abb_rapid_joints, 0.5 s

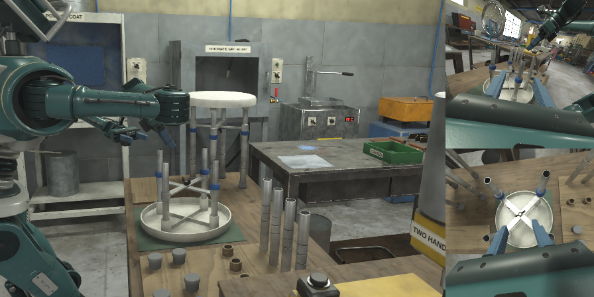R joints 88 38 -87 126 -123 96 97, 446 -129 293, 52 -11 -85, -20 -98 0, 50. L joints 69 59 -102 91 12 54 -128, 458 143 250, 12 -99 0, -99 -12 0, 56. Torso joints 404. Base. Camera -176 -1268 607, 58 78 -25, 81 -59 2
T_ROB_R: MoveAbsJ [87.6,38.3,-87.5,125.8,-122.6,96.5,96.7], vmax, fine, tool0;
T_ROB_R: g_MoveTo 49.7;
T_ROB_L: MoveAbsJ [69.0,59.2,-102.0,90.6,12.1,53.9,-128.0], vmax, fine, tool0;
T_ROB_L: g_MoveTo 55.6;
Set_torso [404.0];
Set_base [0.0,0.0,0.0];

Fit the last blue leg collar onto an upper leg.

T_ROB_R: MoveAbsJ [85.6,56.5,-85.9,132.1,-122.9,97.4,98.4], vmax, fine, tool0;
T_ROB_L: MoveAbsJ [68.9,59.2,-102.0,90.6,12.0,53.8,-128.0], vmax, fine, tool0;
